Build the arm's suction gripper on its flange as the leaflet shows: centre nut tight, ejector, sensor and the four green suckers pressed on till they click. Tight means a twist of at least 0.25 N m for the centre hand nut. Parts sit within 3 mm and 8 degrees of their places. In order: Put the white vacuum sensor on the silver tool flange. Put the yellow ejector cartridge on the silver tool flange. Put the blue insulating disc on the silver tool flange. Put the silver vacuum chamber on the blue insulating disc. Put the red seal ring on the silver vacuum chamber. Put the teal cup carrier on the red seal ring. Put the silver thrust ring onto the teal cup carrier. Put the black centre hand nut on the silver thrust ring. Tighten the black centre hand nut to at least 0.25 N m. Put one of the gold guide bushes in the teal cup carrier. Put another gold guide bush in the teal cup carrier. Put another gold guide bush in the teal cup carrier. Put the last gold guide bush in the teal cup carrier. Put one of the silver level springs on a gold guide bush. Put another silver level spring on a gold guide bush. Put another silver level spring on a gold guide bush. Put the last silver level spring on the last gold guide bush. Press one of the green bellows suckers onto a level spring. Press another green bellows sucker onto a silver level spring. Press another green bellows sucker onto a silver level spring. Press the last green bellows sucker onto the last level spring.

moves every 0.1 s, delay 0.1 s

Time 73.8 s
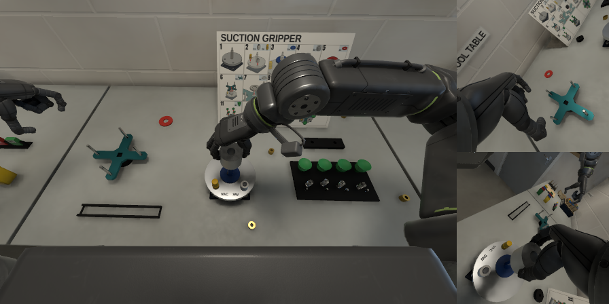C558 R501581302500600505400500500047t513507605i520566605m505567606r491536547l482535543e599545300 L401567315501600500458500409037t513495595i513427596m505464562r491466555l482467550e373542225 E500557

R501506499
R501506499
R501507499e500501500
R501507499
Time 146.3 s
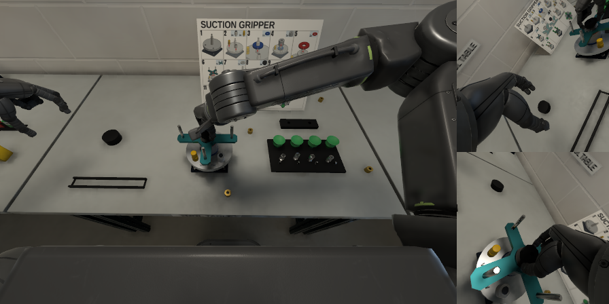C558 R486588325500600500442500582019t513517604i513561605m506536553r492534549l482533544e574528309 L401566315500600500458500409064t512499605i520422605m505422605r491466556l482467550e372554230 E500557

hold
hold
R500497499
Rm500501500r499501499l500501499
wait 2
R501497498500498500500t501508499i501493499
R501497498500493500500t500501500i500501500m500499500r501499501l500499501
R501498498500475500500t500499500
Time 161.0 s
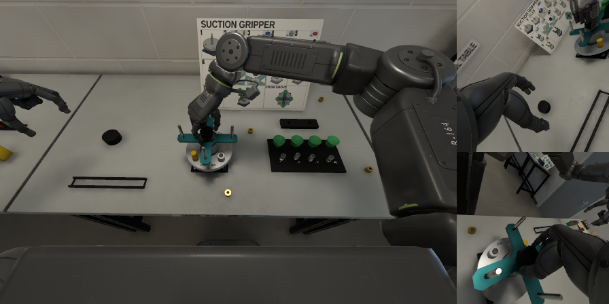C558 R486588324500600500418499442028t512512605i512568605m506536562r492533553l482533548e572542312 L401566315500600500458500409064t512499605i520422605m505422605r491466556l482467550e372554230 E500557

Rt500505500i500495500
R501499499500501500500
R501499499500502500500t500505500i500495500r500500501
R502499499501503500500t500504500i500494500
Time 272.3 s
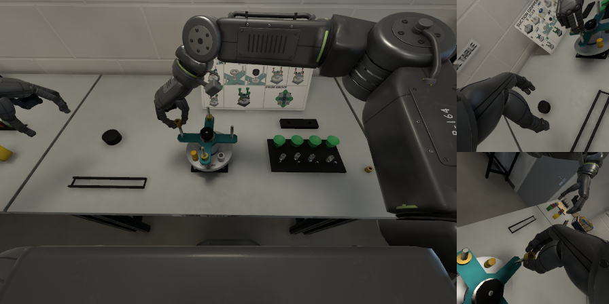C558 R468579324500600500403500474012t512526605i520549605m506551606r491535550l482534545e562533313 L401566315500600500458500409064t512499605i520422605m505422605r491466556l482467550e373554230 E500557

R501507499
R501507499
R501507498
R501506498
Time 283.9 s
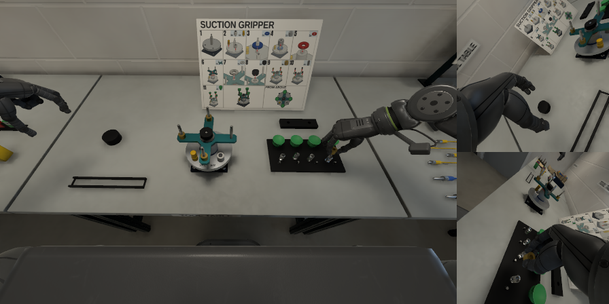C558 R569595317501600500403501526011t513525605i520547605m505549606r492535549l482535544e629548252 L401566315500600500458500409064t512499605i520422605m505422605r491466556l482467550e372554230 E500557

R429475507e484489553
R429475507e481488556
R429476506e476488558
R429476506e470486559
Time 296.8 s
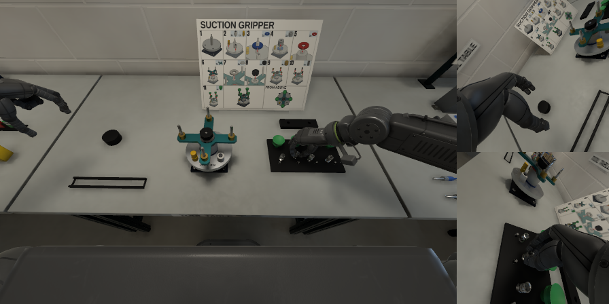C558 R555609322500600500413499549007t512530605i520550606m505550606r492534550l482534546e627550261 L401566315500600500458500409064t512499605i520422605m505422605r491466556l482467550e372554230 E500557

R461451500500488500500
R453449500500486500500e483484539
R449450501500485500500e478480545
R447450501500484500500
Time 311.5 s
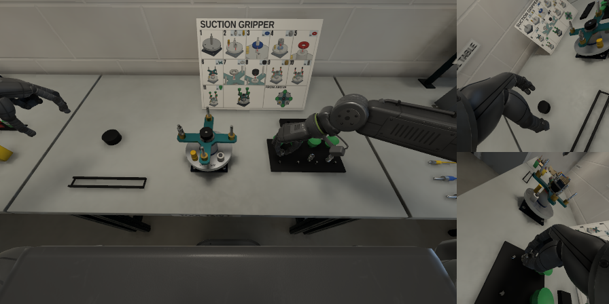C558 R540605323500600501403499523007t513527605i520547606m506547605r492534550l482534546e621550274 L401566315500600500458500409064t512499605i520422605m505422605r491466556l482467550e372554230 E500557

R452464516500494500500
R448464518500493500500
R446465518500493500500
R445465518500493501500
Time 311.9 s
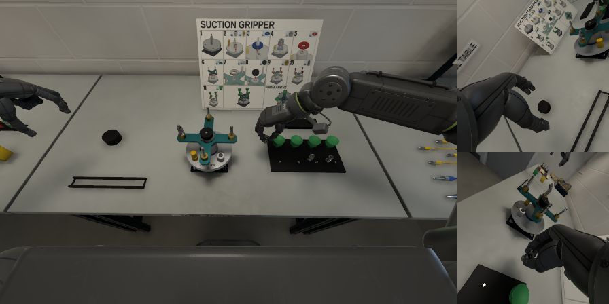C558 R525594329500600500401500516007t513527605i520547606m506547605r492535550l482534546e611547289 L401566315500600500458500409064t512499605i520422605m505422605r491466556l482467550e372554230 E500557

R445465518500493501500e455483541
R445466517500492501500
R445466517501492500500
R445466517501493500500
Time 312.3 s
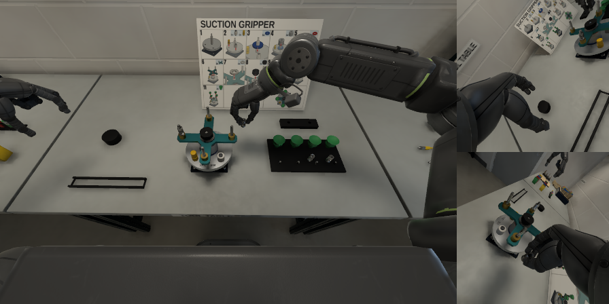C558 R507583335500600499400500508007t513527605i520547606m506547605r492535550l482534546e596542302 L401566315500600500458500409064t512499605i520422605m505422605r491466556l482467550e372554230 E500557

R446467517501494501500
R451472516500495501500
R459479513500496501500e456489516
R471489509501497501500
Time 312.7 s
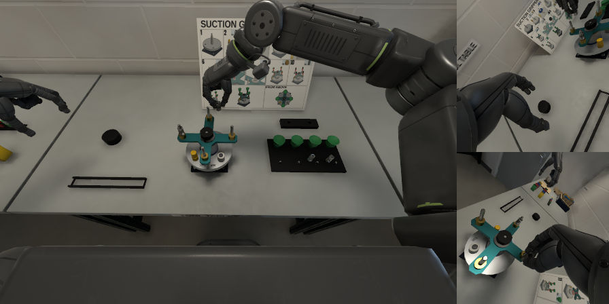C558 R490574340500600499400500501007t513527605i520547606m506547605r492535550l482534546e580538310 L401566315500600500458500409064t512499605i520422605m505422605r491466556l482467550e372554230 E500557

R484497505t499507498m499497499l500501499
R494502502
R500503500
R501503499
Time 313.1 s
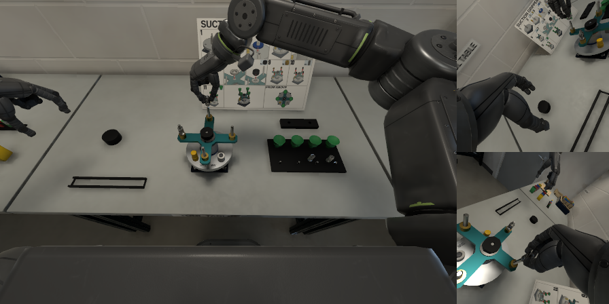C558 R486573342499600500400499500007t512528605i520547606m505548606r492535550l482534545e575537311 L401566315500600500458500409064t512499605i520422605m505422605r491466556l482467550e372554230 E500557

R501502499
hold
hold
hold
hold
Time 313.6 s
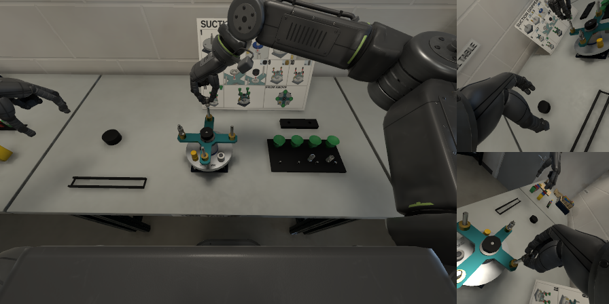C558 R486574342499600500400499500007t512528605i520547606m505548606r492535550l482534545e575537311 L401566315500600500458500409064t512499605i520422605m505422605r491466556l482467550e372554230 E500557

hold
hold
R502499499
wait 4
R501499498
hold
R500501498
R501503499
R501505499
R501506499
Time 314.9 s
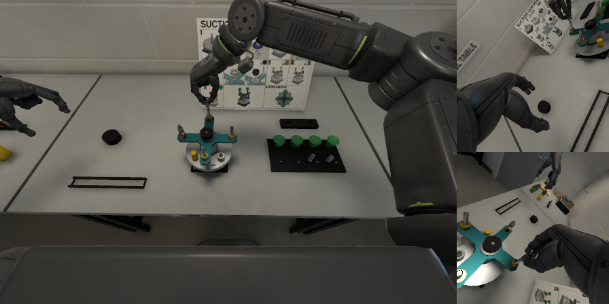C558 R486574342499600500400499500007t512528605i520547606m505548606r492535550l482534545e576538311 L401566315500600500458500409064t512499605i520422605m505422605r491466556l482467550e372554230 E500557

R501506499
R501506499
R501506499
R501506499
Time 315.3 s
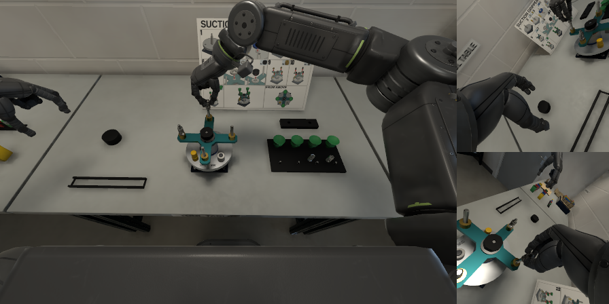C558 R486577342499600500400499500007t512528605i520547606m505548606r492535550l482534545e576539311 L401566315500600500458500409064t512499605i520422605m505422605r491466556l482467550e372554230 E500557

R501506499
R501506499
R501506499
R501506498
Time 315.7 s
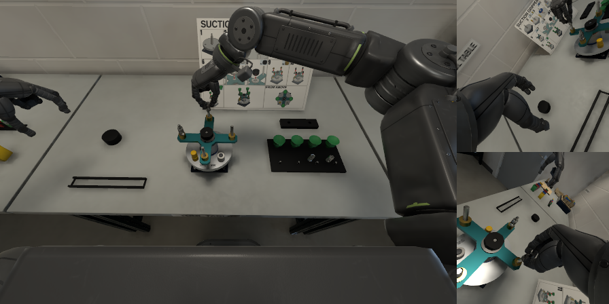C558 R486579342499600500400499500007t512528605i520547606m505548606r492535550l482534545e576540311 L401566315500600500458500409064t512499605i520422605m505422605r491466556l482467550e372554230 E500557

R501506498
R501506499
R501506499
R501506499
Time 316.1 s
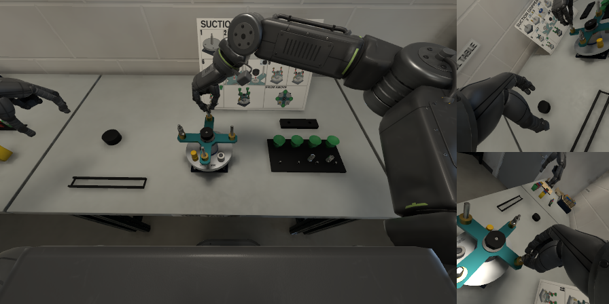C558 R486581342499600500400499500007t512528605i520547606m505548606r492535550l482534545e576541311 L401566315500600500458500409064t512499605i520422605m505422605r491466556l482467550e372554230 E500557

R501506499
R501506499
R501506499
R501505499
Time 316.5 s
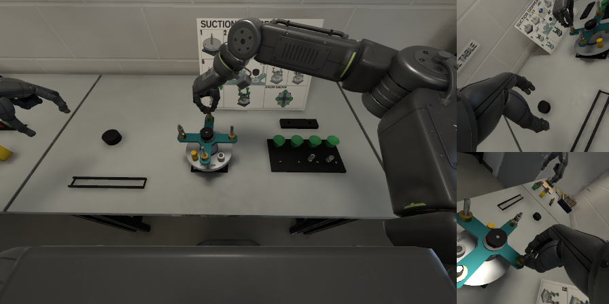C558 R486583342499600500400499500007t512528605i520547606m505548606r492535550l482534545e576543311 L401566315500600500458500409064t512499605i520422605m505422605r491466556l482467550e372554230 E500557

R501504499
R501504499
hold
hold
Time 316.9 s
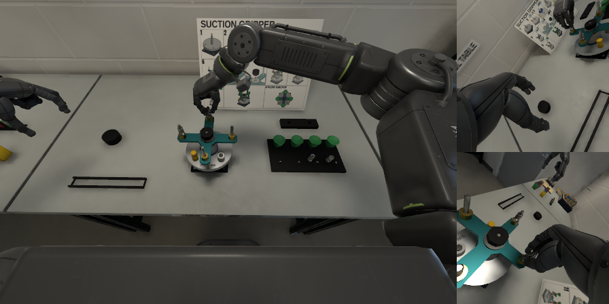C558 R486585342499600500400499500007t512528605i520547606m505547605r492535550l482534545e576543311 L401566315500600500458500409064t512499605i520422605m505422605r491466556l482467550e372554230 E500557

R501499499
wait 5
Rt500504499i500498499m500498499
Rt500501500i500499500m500499500
Rt500499500i500501500m500501500
Rt500498500i500502500m500502500
Rt500498500i500503500m500503500
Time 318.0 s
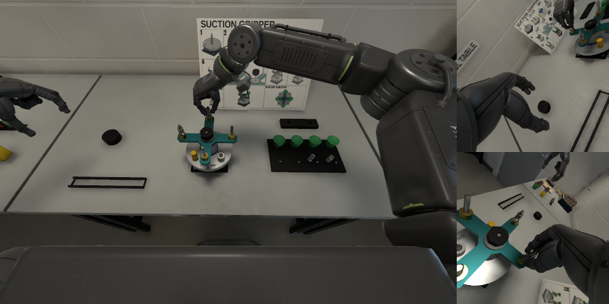C558 R486585342499600500400499500009t512526605i520548606m505548606r492535550l482534545e576543311 L401566315500600500458500409064t512499605i520422605m505422605r491466556l482467550e372554230 E500557

Rt500497500i500503500m500503500
Rt500494500i500509500m500508500r500500502l500500501
Rt501494500i500509500m500508500
Rt501497500
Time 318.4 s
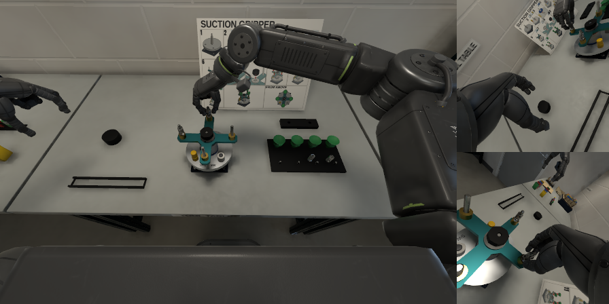C558 R486585342499600500400499500020t512522605i520554606m505554606r492534551l482534545e576543311 L401566315500600500458500409064t512499605i520422605m505422605r491466556l482467550e372554230 E500557

Rr500500502l501498503
hold
hold
R501495499r500500502l500500502
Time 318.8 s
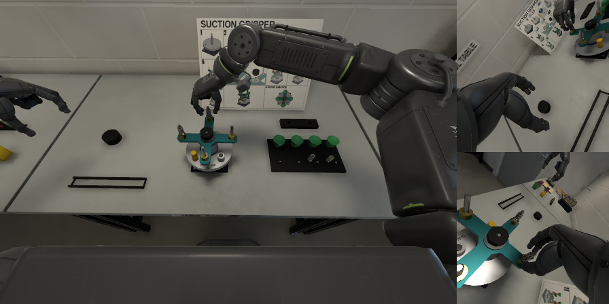C558 R486585342499600500400499500026t512520605i520559606m505558606r492534553l482533548e576543311 L401566315500600500458500409064t512499605i520422605m505422605r491466556l482467550e372554230 E500557

R501485499
R507474497
R520467494r500499501
R536470490
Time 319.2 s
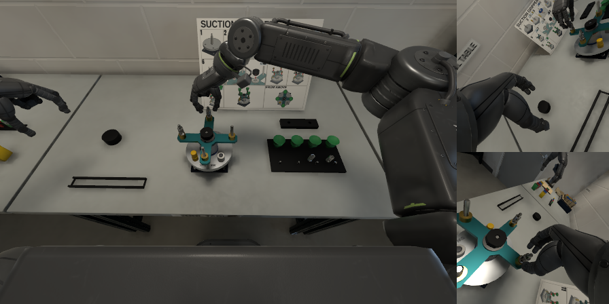C558 R487580341499600500400499500026t512520605i520559606m505558606r492534555l482533550e578541310 L401566315500600500458500409064t512499605i520422605m505422605r491466556l482467550e373554230 E500557

R551484486e542494482
R560500483
R564513482
R564520482499500499500
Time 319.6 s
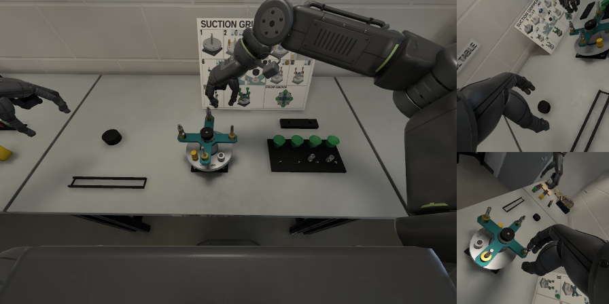C558 R502575338499600501400499500026t512520605i520559606m505558606r492533556l482533550e593540304 L401566315500600500458500409064t512499605i520422605m505422605r491466556l482467550e372554230 E500557

R564525482
R564527482e547514461
R564528482
R564529482
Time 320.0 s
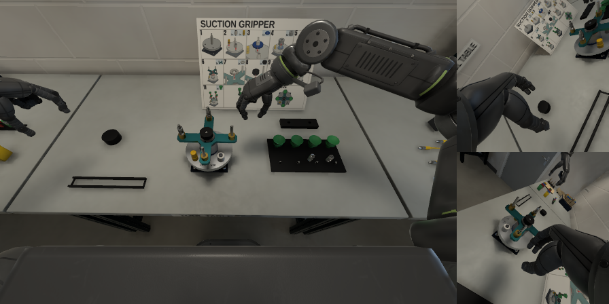C558 R522583333499600500400499500026t512520605i520559606m505558606r492533556l482533550e609545291 L401566315500600500458500409064t512499605i520422605m505422605r491466556l482467550e372554230 E500557

R563529482
R563529482
R563529482
R563529482500499499500
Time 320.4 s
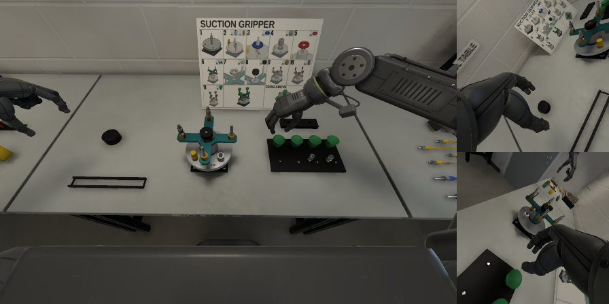C558 R542592327499600500400499500026t512520605i520559606m505558606r492533556l482533550e620550276 L401566315500600500458500409064t512499605i520422605m505422605r491466556l482467550e372554230 E500557

R562529483
R557527484
R547525486
R534522490
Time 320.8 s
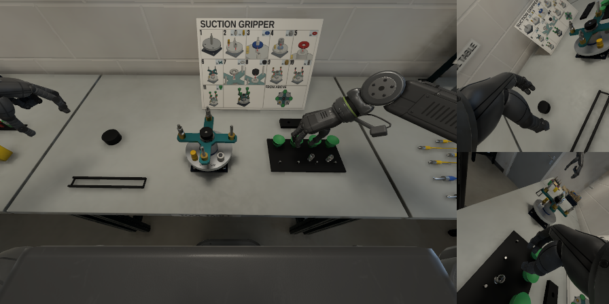C558 R562601323499600501400499500026t512520605i520559606m505558606r492533556l482533550e626552263 L401566315500600500458500409064t512499605i520422605m505422605r491466556l482467550e372554230 E500557

R520516494
R510511497
R504507498
R501504499
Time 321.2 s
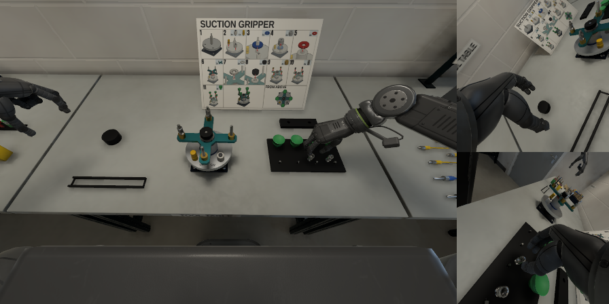C558 R568606321500600500400500499026t512520605i520559606m505558606r492533556l482533550e627552260 L401566315500600500458500409064t512499605i520422605m505422605r491466556l482467550e372554230 E500557

R500502499
hold
hold
hold
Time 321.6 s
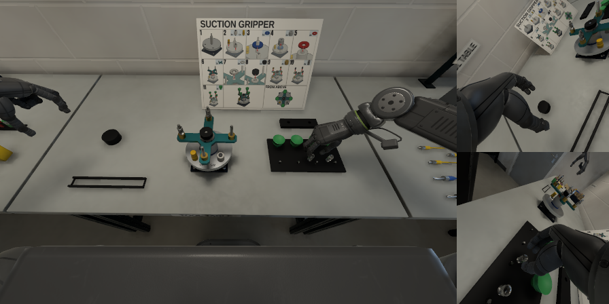C558 R568607321500600500400500499026t512520605i520559606m505558606r492533556l482533550e627552260 L401566315500600500458500409064t512499605i520422605m505422605r491466556l482467550e372554230 E500557

hold
hold
R499499499
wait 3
R500507499
R500514499e499499504
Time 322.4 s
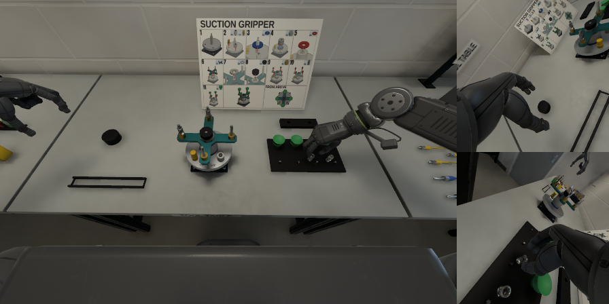C558 R568607321500600500400500499026t512520605i520559606m505558606r492533556l482533550e627552260 L401566315500600500458500409064t512499605i520422605m505422605r491466556l482467550e372554230 E500557

R500518499e499501503
R500516500
R500511499
hold
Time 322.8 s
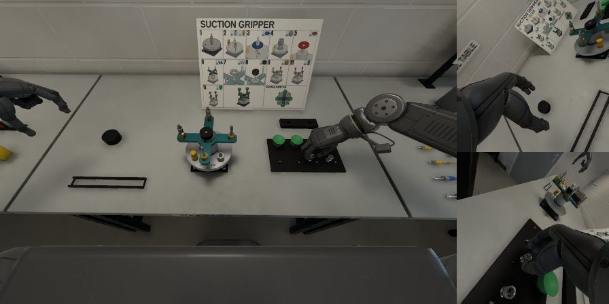C558 R568613321500600500400500499026t512520605i520559606m505558606r492533556l482533550e627553261 L401566315500600500458500409064t512499605i520422605m505422605r491466556l482467550e372554230 E500557

hold
hold
hold
Rt500506500i500494500m501494500
hold
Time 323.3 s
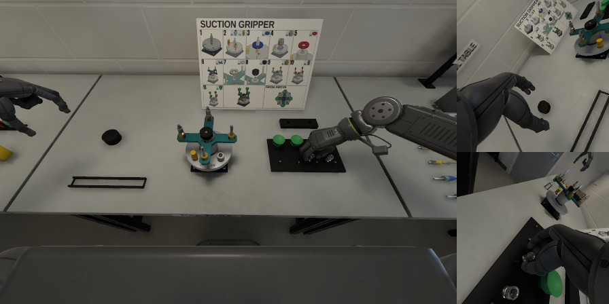C558 R568614321500600500400500499024t512521605i520558606m505557606r492533556l482533550e627553261 L401566315500600500458500409064t512499605i520422605m505422605r491466556l482467550e372554230 E500557

Rt500506500i499493500m500494500
Rt500506500i499493500m500494500
Rt500505500i500493500m500494500
Rt500506499i500493499m500494499
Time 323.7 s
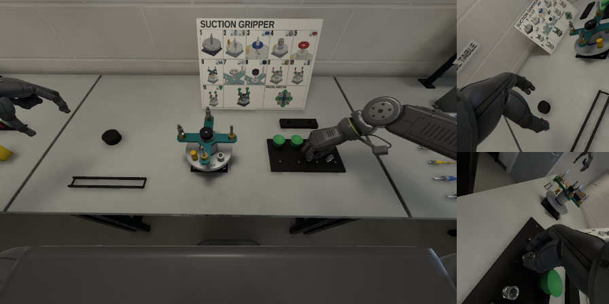C558 R568614321500600500400500499010t513528605i520549606m506550606r492533556l482533550e627553261 L401566315500600500458500409064t512499605i520422605m505422605r491466556l482467550e372554230 E500557

Rt500501499i500494499m500499499
Rt501507498i499497499m499496498r500500499
Rt501510497r500500498l500500498
Rt501508498i499500499r500500497
